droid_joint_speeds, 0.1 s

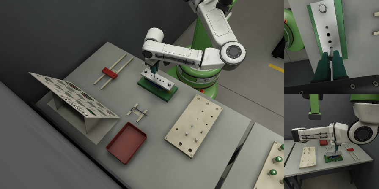R joints -64 74 104 133 -69 -91 19, 601 -19 151, 0 0 -100, 100 1 0, 12. Torso joints 532. Base. Camera 1148 389 993, -39 -37 -85, -61 79 -6

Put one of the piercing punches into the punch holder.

[-0.02, -0.01, 0.04, -0.02, 0.04, 0.02, 0.03, 1.00, 0.000, 0.000, 0.000, 0.00]
